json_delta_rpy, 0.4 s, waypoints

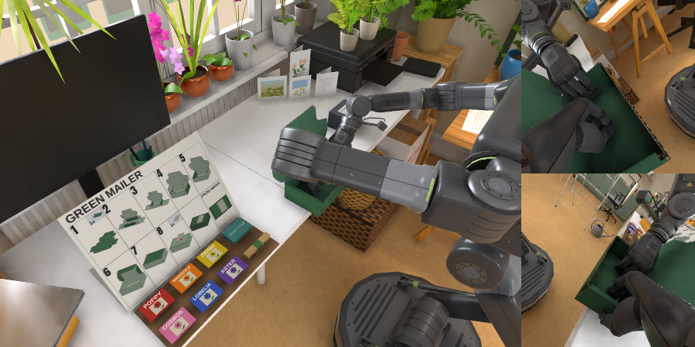R 447 -94 765, 0 1 -100, -1 100 1, 18, tips 15 33 123, 21 66 124, 4 66 124, -13 66 121, -28 65 109. L 453 46 749, 0 6 -100, 0 100 6, 0, tips 14 -56 117, 21 -48 122, 4 -51 122, -13 -59 122, -28 -61 109. Base. Camera 52 760 1609, 48 -54 -69, -76 -65 -2

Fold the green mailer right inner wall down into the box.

{"right": {"position": {"x": -0.4, "y": -3.1, "z": -1.3}, "rotation": {"roll": -0.4, "pitch": 0.2, "yaw": -0.2}, "grip": 0.02, "thumb": {"thumb_x": 2.0, "thumb_y": 24.6, "thumb_z": -10.5}, "index": {"index_x": 0.2, "index_y": -16.1, "index_z": -5.0}, "middle": {"middle_x": 0.0, "middle_y": -9.0, "middle_z": -3.0}, "ring": {"ring_x": 0.5, "ring_y": -3.5, "ring_z": -1.0}, "little": {"little_x": 0.1, "little_y": -0.1, "little_z": 0.0}}, "left": {"position": {"x": -0.4, "y": 1.9, "z": -6.8}, "rotation": {"roll": 0.4, "pitch": 0.3, "yaw": 0.0}, "grip": 0.08, "thumb": {"thumb_x": 1.0, "thumb_y": 20.8, "thumb_z": 7.7}, "index": {"index_x": 0.3, "index_y": -10.0, "index_z": 3.6}, "middle": {"middle_x": -0.4, "middle_y": -6.7, "middle_z": 3.5}, "ring": {"ring_x": -0.1, "ring_y": -2.1, "ring_z": 1.0}, "little": {"little_x": -0.2, "little_y": 0.7, "little_z": 0.0}}}
